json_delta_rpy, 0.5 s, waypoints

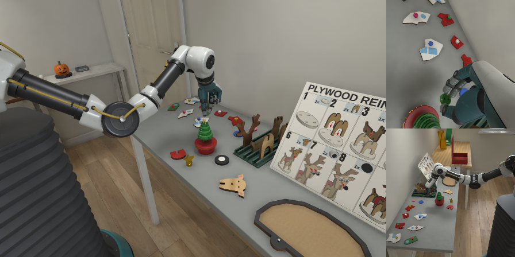R 542 -457 918, -19 -4 -98, 96 21 -19, 18, tips 15 28 125, 24 61 125, 6 61 126, -10 41 63, -22 39 57. Base. Camera -139 -858 1297, 72 49 -50, 53 -85 -8

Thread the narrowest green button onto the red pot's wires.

{"arm": {"position": {"x": -31.1, "y": -15.3, "z": 29.5}, "rotation": {"roll": -3.3, "pitch": -1.5, "yaw": -21.8}, "grip": 0.03, "thumb": {"thumb_x": 0.4, "thumb_y": 3.3, "thumb_z": -0.8}, "index": {"index_x": -0.9, "index_y": -1.8, "index_z": 0.1}, "middle": {"middle_x": -0.1, "middle_y": -1.7, "middle_z": -1.2}, "ring": {"ring_x": -0.1, "ring_y": -0.4, "ring_z": 0.5}, "little": {"little_x": 0.4, "little_y": 0.0, "little_z": 0.5}}, "base": {"forward": -0.1, "left": 0.1, "turn_left": 0.0}}
